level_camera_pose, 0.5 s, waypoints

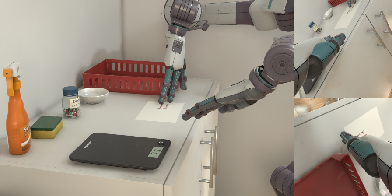R 57 399 1520, -37 77 52, -5 54 -84, 34, tips 73 128 92, 37 175 123, 6 189 125. L 194 416 988, -16 98 -10, 67 3 -74, 35, tips 72 -128 92, 38 -177 120, 6 -190 126. Camera 1259, 0 30 95, 100 1 0
R514600630463577552495554416034t500500500i500500500m500500500 L549604497484598490567503426035t500500500i500500500m500500500

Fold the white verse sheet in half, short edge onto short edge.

R508603620459585532521543412034i501503496m500500501 L549604497485598490568503427036
